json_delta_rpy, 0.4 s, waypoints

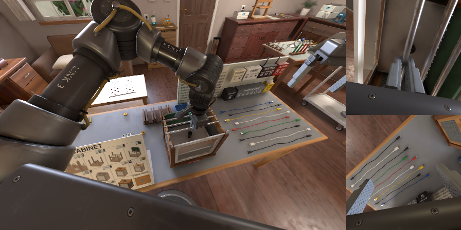R 520 -361 1232, 0 0 -100, 0 100 0, 110. L 442 -16 1002, 0 0 -100, 89 45 0, 9. Base. Head 12 50. Camera 126 16 1454, 63 13 -77, 21 -98 0

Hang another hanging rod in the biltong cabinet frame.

{"right": {"position": {"x": -0.4, "y": -0.2, "z": 0.1}}, "left": {"position": {"x": -1.0, "y": -0.6, "z": -1.7}, "rotation": {"roll": 0.0, "pitch": 0.0, "yaw": -0.1}, "grip": 0.21}}
